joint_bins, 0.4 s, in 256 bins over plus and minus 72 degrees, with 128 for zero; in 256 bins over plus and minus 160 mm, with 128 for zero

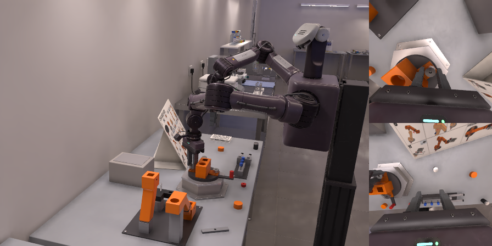R joints 125 23 -118 100 -72 29 -23, 486 -98 1043, 0 0 -100, 10 -99 0, 46. L joints 101 29 -113 93 -71 9 26, 504 134 904, 0 0 -100, 79 -61 0, 32. Torso joints 728. Base. Camera 43 1473 1525, 34 -90 -29, -93 -36 4

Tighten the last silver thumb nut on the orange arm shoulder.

128 128 128 128 128 128 128 107 128 128 128 128 128 128 126 51 128 128 128 128
